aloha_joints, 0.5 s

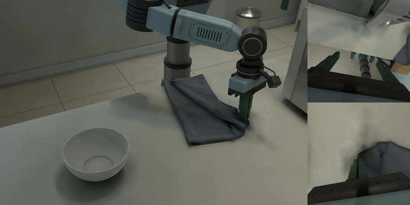R joints 90 17 -98 65 -93 79 -149, 581 -111 1035, 12 -3 -99, 31 -95 7, 3. L joints 112 43 -87 104 110 -103 64, 408 189 1251, 0 0 -100, 0 -100 0, 110. Torso joints 387. Camera 1168 -666 1621, -74 35 -58, 42 91 0
[1.948, 0.744, -1.517, 1.816, 1.923, -1.797, 1.120, 1.00, 1.564, 0.293, -1.715, 1.132, -1.626, 1.377, -2.603, 0.03, 0.387]

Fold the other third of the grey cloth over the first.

[1.948, 0.744, -1.517, 1.815, 1.923, -1.797, 1.120, 1.00, 1.644, 0.340, -1.678, 1.116, -1.576, 1.468, -2.552, 0.03, 0.388]
